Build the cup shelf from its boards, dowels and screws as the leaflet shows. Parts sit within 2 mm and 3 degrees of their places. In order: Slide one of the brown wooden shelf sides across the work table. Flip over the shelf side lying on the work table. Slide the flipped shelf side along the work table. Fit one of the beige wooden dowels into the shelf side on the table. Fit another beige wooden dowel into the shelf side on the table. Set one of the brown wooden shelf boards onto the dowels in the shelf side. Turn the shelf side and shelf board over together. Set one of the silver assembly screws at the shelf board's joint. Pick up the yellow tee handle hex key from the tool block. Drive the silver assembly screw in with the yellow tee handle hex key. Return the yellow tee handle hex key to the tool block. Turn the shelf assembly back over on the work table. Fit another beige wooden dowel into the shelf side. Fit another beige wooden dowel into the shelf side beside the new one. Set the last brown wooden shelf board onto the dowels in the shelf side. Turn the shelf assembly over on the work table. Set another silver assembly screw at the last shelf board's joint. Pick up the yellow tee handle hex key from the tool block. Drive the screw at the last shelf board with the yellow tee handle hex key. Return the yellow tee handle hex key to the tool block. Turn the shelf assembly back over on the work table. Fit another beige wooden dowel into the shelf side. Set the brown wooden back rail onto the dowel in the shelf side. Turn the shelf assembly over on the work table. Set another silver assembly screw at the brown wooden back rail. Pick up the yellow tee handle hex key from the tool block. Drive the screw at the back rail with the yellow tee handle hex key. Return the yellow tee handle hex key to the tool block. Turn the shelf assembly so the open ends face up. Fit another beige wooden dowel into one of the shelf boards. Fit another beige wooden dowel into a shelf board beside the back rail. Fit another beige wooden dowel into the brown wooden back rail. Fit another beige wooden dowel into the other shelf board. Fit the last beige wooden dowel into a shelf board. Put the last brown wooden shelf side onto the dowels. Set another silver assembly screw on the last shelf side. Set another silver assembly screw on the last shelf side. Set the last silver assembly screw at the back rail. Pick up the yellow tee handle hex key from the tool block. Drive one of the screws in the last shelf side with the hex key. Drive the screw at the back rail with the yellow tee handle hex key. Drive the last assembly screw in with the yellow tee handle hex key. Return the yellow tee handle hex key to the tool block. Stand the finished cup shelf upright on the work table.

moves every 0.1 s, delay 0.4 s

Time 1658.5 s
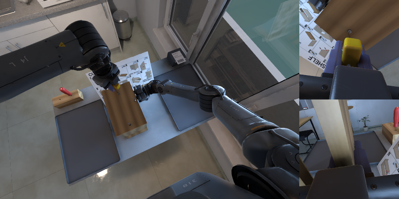C571 R462688318408500460460500592020e565628300 L460639318500600500457500410026e418546262

L500500500500447499500e500500499
L500500499500447499500e499501499
L499499499500447500500e499500500
L499500500500447500500e500501501
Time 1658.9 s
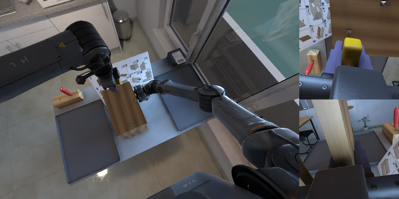C571 R462688318408500460460500592020e565628300 L460639318500600500536500407026e418545262

L500500500500451500500
L500500500500470500500
L500500500
hold
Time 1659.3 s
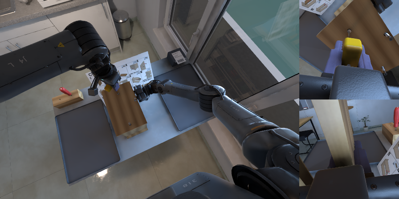C571 R462688318408500460460500592020e565627300 L460639318500600500593500463026e418545262

L500500500500500500500
hold
hold
hold
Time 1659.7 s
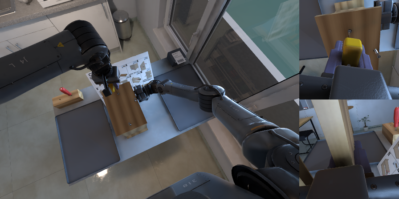C571 R462688318408500460460500592020e565628300 L460639318500600500600500509026e417548262

hold
hold
hold
hold
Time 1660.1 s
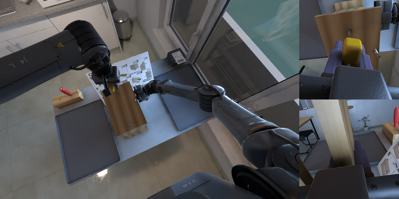C571 R462688318408500460460500592020e565628300 L460639318500600500600500509026e417548262

L501500500500497500500
L501500500500494500500
L501501500
L500503500
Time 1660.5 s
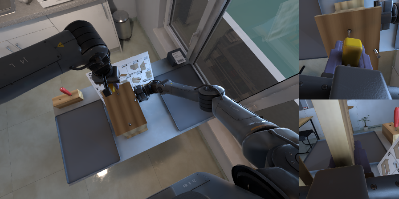C571 R462688318408500460460500592020e565628300 L460639318500600500600500509026e417548262

L500503500
L500503500
L500503500
L500503500
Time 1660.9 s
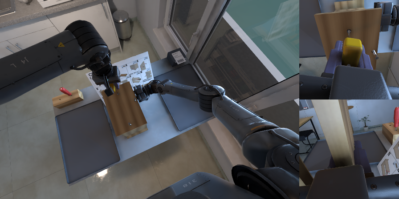C571 R462688318408500460460500592020e565628300 L460639318500600500599500514026e417548262

hold
hold
L500503500
L500506500500503499500
